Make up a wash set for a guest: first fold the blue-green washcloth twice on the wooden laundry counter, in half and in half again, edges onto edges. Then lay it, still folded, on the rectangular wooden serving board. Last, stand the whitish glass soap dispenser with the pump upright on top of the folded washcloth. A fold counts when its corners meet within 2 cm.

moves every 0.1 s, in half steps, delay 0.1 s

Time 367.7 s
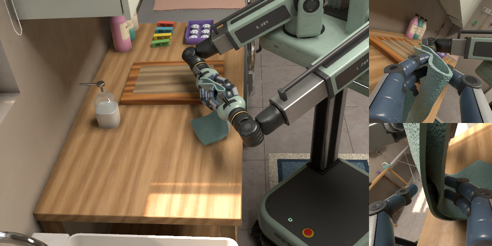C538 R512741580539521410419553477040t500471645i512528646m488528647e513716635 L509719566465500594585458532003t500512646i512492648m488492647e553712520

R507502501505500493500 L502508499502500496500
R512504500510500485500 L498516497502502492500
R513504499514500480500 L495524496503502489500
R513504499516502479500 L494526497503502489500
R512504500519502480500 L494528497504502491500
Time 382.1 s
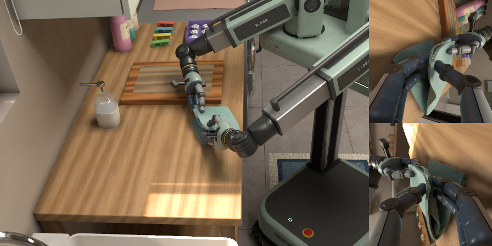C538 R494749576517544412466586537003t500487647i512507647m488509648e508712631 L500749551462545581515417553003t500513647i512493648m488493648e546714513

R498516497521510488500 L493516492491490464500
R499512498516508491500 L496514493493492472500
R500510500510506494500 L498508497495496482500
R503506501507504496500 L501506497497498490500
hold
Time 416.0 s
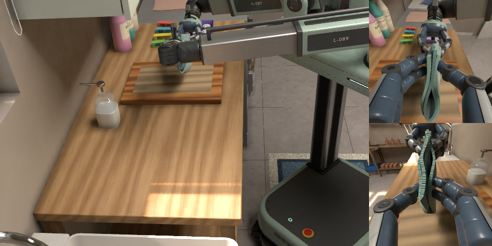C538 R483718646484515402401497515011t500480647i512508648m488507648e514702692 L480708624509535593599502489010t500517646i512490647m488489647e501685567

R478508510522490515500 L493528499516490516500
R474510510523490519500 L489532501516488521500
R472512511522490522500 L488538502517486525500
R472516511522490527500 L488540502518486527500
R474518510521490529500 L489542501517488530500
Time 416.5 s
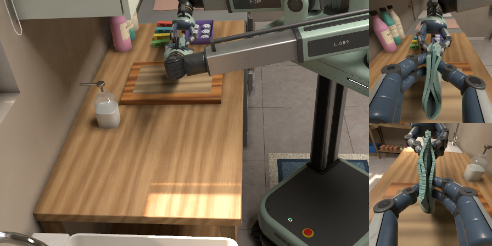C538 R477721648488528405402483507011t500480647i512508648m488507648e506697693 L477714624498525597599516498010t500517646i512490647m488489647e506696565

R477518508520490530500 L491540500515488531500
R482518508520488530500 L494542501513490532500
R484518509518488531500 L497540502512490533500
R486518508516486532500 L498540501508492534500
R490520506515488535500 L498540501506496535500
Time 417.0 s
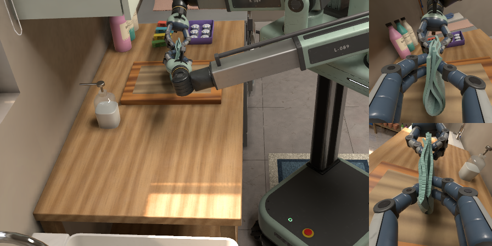C538 R472725650489539409408462495011t500480647i512508648m488507648e502696692 L474722625486512598592538508010t500517646i512490647m488489647e510709565

R493522504513488534500 L500538500505500536500
R502526503511490535500 L504538500502504536500
R511528503509490536500 L511536499497508536500
R523528501509490536500 L520536498494512533500
R532528500511490535500 L528536496491516533500
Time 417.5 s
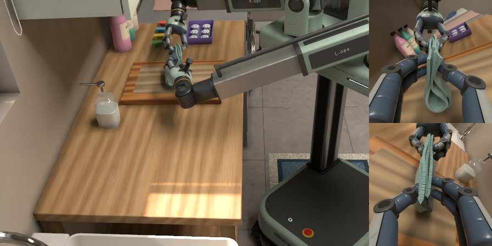C538 R472730651486544411421441484011t500480647i512508648m488507648e504698691 L475730625485507599580560508010t500517646i512490647m488489647e509719566

R538530499513490534500 L531534494487518533500
R538530499513490534500 L534532495483518530500
R538530499513490534500 L531530494479516532500
R536530498513490534500 L529528495477516532500
R533530497514490536500 L528526496475516533500
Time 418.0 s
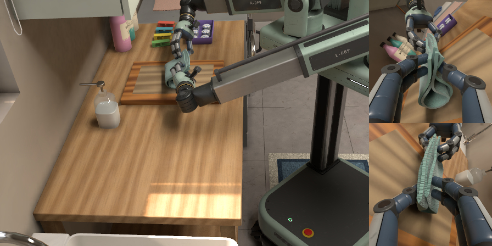C538 R478736650480547414439425473011t500480647i512509648m488507648e513701689 L481737625494515599564576492010t500517646i512491647m488489647e510720565

R531528498516490537500 L527526494472516532500
R530526499516490537500 L525524495474514531500
R528522500516492532500 L522520494475512528500
R523520501514496529500i500490496 L519516496477510525500
R521516500513498527500 L516514496478508522500
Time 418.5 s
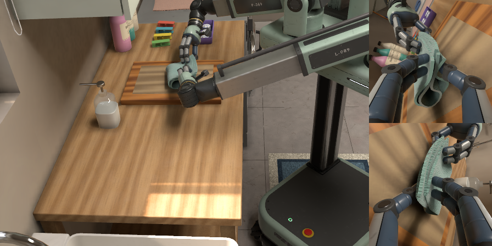C538 R484742650474550417461416462011t500480647i512509648m488507648e522704686 L485742625499531595544586473010t500517647i512491647m488489647e512715567

R519514501511498524500 L513512495481506520500
R517512502510498522500 L513510495482504517500
R514510501509500520500 L511508496485502513500
R513508502508500518500 L509506495486500512500
L507502496489500509500
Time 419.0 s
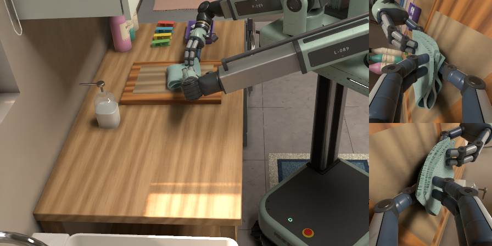C538 R487744649466551421476414455012t500480647i512509648m488507648e529705683 L488745624497542591532586461010t500518647i512491647m488489647e516712569

hold
R504502502
hold
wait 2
R500496500t500511496i500490496m500493497 L501496497i500506498m500506498
R500492496t500506497i500498497m500500498 L500492500t500497498i500499499m500500499
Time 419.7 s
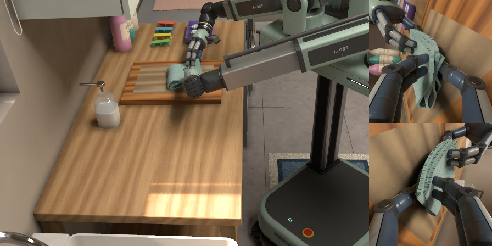C538 R487745649464551422479414454012t500480647i512510648m488507648e530705683 L488745624496545589529586458010t500518647i512491647m488489647e517711570

R500490496t500498498i500509498m500511499 L499490503t500505499i500489500m500490500
R500492496t500494499i500514498m500516499 L499490503t500509499i500484500m500486500
R501492497t500494499i500514499m500516499 L501492502t500509499i500485500m500487500
R502492499t500495500m500510500 L500492500
R504492502t500498500i500504500m500504500 L501492497t500502500i500497500m500497500
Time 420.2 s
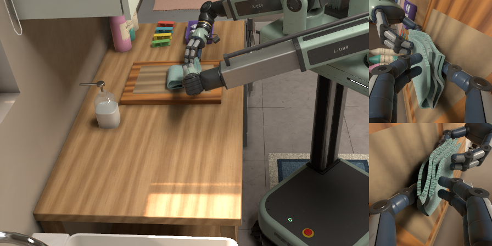C538 R487743649464551422479414454032t500474645i512524646m488523646e529703682 L487743625496546589529586458034t500527646i512475647m488475647e516709570

R507492508 L501492493
R511494515t500501500i500499500 L503494485t500499500
R514494524 L502496476
R517496534 L503498468
R522498543 L503500461
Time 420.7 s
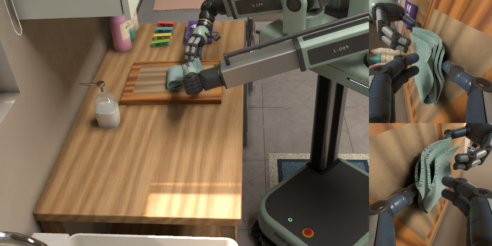C538 R488742651464551422479414454034t500474645i512525646m488525647e531702685 L487742622496546589529586458036t500527646i512474647m488474647e516708567

R525500548 L505500456
R526500550 L505500453
R526496550 L505494453
R525488548 L504486454
R524476546 L504474459
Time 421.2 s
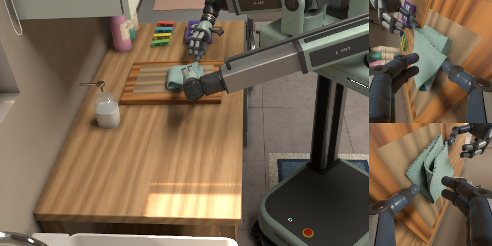C538 R493741661464551422479414454034t500474645i512525646m488525647e534702693 L488742613496546589529586458036t500527646i512474647m488474647e516707559

R522464543 L505464460
R520452539 L504452463
R520446535 L504448468
R517448530501500502500 L503448473
R515452522 L504452479
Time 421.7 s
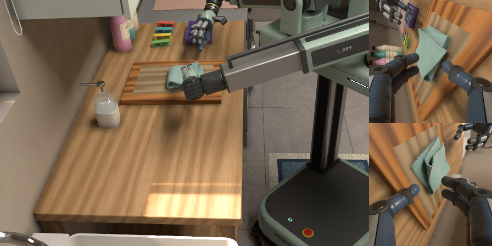C538 R497732670464551422479414454034t500474645i512525646m488525647e537695699 L488733605496546589529586457036t500527646i512474647m488474647e517699553

R512464516 L503464485
R508476509 L503474489
R506488506
hold
R503498501
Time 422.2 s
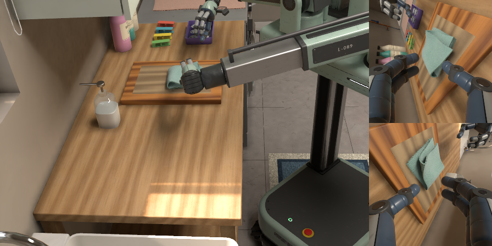C538 R498726673464551422479414453034t500474645i512525646m488525647e538691701 L488727603496546589530586457036t500527646i512474647m488474647e517695551

hold
hold
R489500497503502498500t500488500i500512500m500512500
R477500492509502495500t500476500i500524500m500524500
R462498485516504488500t500470500i500530500m500529500
R455498477523506484500
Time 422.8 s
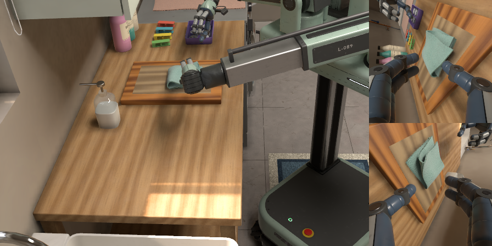C538 R495726672464554424477416451066t500458646i512541647m488541647e535688699 L488726603496546589529586457036t500527646i512474647m488474647e517695551

R450496469529508481500
R448498461531510482500
R447496452533510481500
R449496446533510481500m500501500
R455498441533510481500
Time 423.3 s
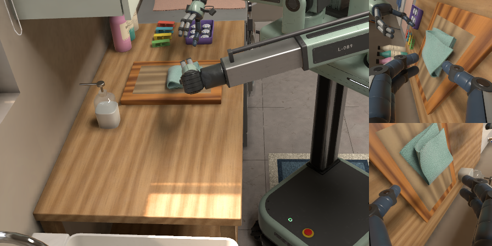C538 R484726665469573439463432437097t500442646i512557647m488556647e524679685 L488726603496546589529586457036t500527646i512474647m488474647e517695551

R460498438531510482500
R468500435531510482500
R474502434530508480500
R483506434532508479500
R490512434533508481500
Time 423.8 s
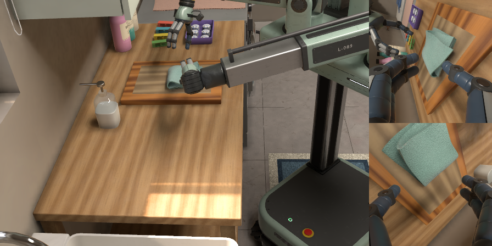C538 R476727651479590462449457425098t500442646i512557647m488557647e514672665 L488726603496546589529586457036t500527646i512474647m488474647e517695551

R498518436533510481500
R506524439531510482500
R513528446530508480500
R519532452530508480500
R519532461527508482500
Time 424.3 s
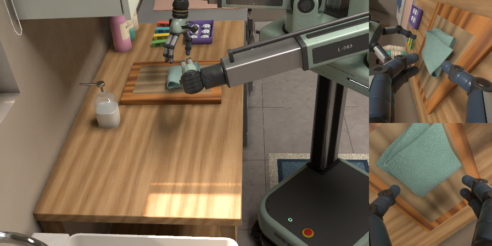C538 R477731640490598483441480422098t500442646i512557647m488557647e509672645 L488726602496546589529586457036t500527646i512474647m488474647e517695551

R519534469523506487500
R518534478519504489500
R515532487516504491500
R510528494510504494500
R507524496
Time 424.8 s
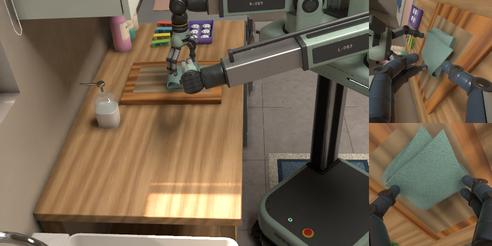C538 R480738636499600498436498423098t500442646i512557647m488557647e508677636 L488726602496546589529586457036t500527646i512474647m488474647e517695551

R504518500
R502512499
hold
hold
R504502500
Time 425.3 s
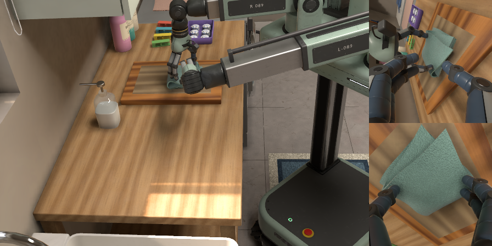C538 R480741635500600500436499423098t500442646i512557647m488557647e507679635 L488726602496546589529586457036t500527646i512474647m488474647e517695551

hold
hold
hold
R503504501501498497500
R503508501
R504512502502496499500
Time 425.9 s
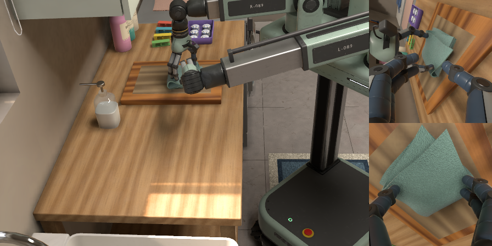C538 R480742635501600500436500423098t500442646i512557647m488557647e507679635 L488726603496546589529586457036t500527646i512474647m488474647e517695551

R505512501500494500500
R508510502500492500500
R509506504500490500500
R510506506500488500500
R509504508500488500500
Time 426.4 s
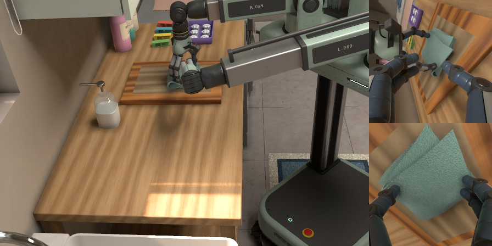C538 R481744636501600500441501419098t500442646i512557647m488557647e508681636 L488726602496546589529586457036t500527646i512474647m488474647e517695551

R509504508500486500500
R511504507500486500500
R511504507500486500500
R511502507500486500500
R509502508500488500500
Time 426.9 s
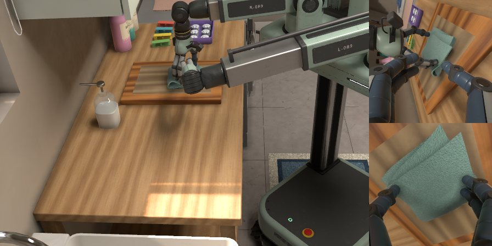C538 R483744638501600500449500414098t500442646i512557647m488557647e509681637 L488726602496546589529586457036t500527646i512474647m488474647e517695551

R508502507500490500500
R507502505501492502500
R506502503501492502500
hold
R504500502500498500500
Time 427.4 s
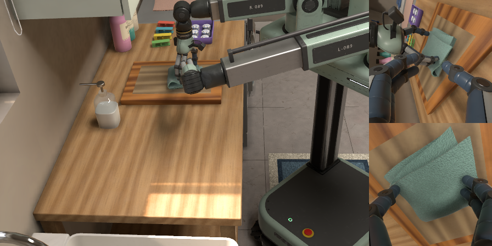C538 R484745639500600500455500411098t500442646i512557647m488557647e511682638 L488726602496546589529586457036t500527646i512474647m488474647e517695551

hold
hold
hold
R502494499t500506500i500494500m500495500 L502502499501502502500t500496500i500504500m500504500
R503486501t500513500i500488500m500488500 L503504501499502503500t500496499i500503499m500504499
R503478501498498501500i500488500 L503510501497504506500t500497500i500503500
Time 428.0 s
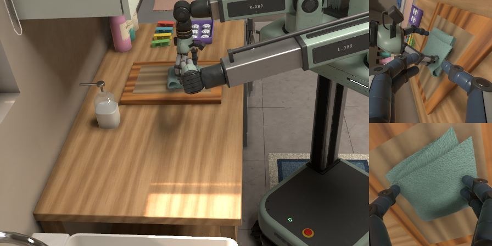C538 R484744639501600500455500411087t500448646i512551647m488552647e511681638 L488727602496545589529586457031t500525645i512476647m488476647e517695551

R501474502498496501500i500488500m500488500 L503514505493508508500t500497499i500503499m500503499
R498474504500492500500t500504500i500488500m500488500 L499518510491510512500t500501500i500499500m500499500
R494480506500490500500t500504500i500488500m500488500 L497522515490512515500t500497500i500502500m500502500
R490486510500488500500t500506500i500490500m500489500 L495524519491512517500t500500501i500500501m500500501
R488490511500488500500t500508500i500495500m500495500 L494528522489512518500
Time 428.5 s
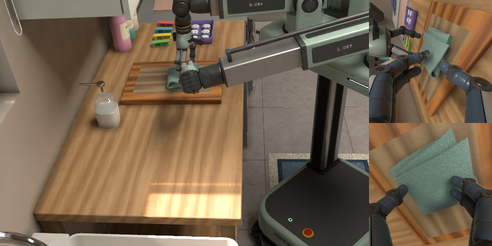C538 R483739640500600500459500409062t500457646i512535647m488536647e510677639 L487730604498550587520585452027t500522645i512478646m488478646e515696554

R488494511500488500500t500511500i500496500m500496500 L493530525488512516500
R490500510501490502500t500503500i500497500m500497500 L493532527488512516500
R492504509501490502500t500504500i500498500m500498500 L494532529490512515500
R493508508i500498500m500498500 L492532530492510514500
R495512507500496500500t500507499i500496499m500495499 L493532527494508510500
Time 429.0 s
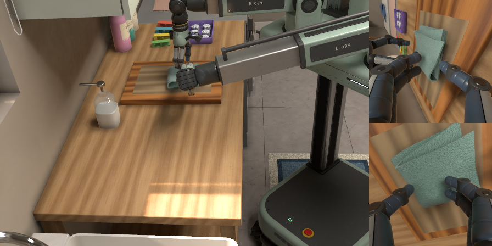C538 R480739642500600500466500406047t500466646i512530647m488530647e507677641 L485736610499556583505583444028t500523646i512478647m488478647e512698561

R499516505t500502500i500499500m500499500 L493530525
R499520503t500501500i500501500m500501500 L494528522498502504500
R503522501 L495526519
R503524501 L497524515
R503522501 L499520510
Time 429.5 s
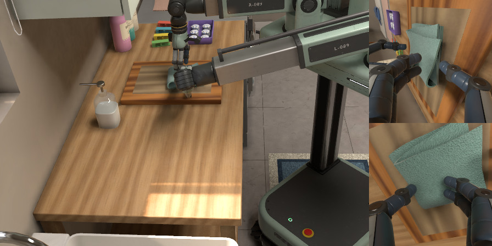C538 R479742643500600500467500405043t500469645i512529646m488529647e506680641 L483742615500558582501582442028t500523646i512478647m488478647e510703566

R502518499 L501514506
R502514499 L502510503
L503506501
hold
Rm500501500
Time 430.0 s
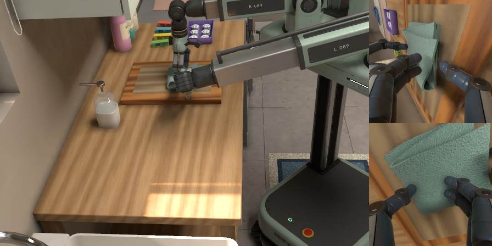C538 R479745643500600500467500405043t500469645i512529646m488529647e506682641 L483745616500558582501582442028t500523646i512478647m488478647e510704566

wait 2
L503502505
L502502512498500501500
L503502517
Rm500502500 L505502518
L509502516
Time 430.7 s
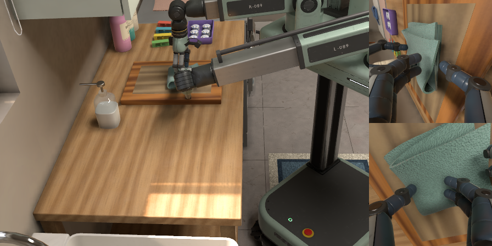C538 R479745643500600500467500405043t500469645i512529646m488530646e506682641 L483745618499558581500581442028t500523646i512478647m488478647e510704568

L514502513
L519500510
Rm500501501 L523500508
L525500507
L525500507
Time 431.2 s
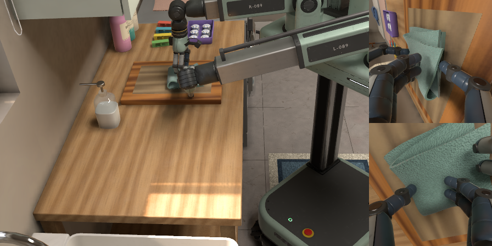C538 R479745643500600500467500405043t500469645i512529646m488530647e506682641 L486745620499558581500581442028t500523646i512478647m488478647e513704570

L521498509
L518494508
L513490506
L510488506
L507486508
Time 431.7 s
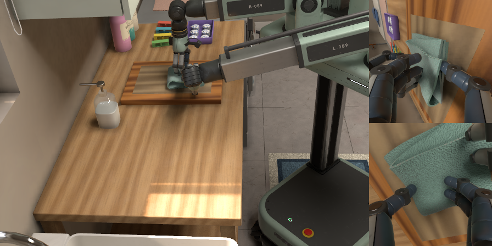C538 R479745643500600500467500405043t500469645i512529646m488530647e506682641 L490744622499559581500581441028t500523646i512478647m488478647e516703572

L504486511
L503488514
L503492517
L502496515
L501498513
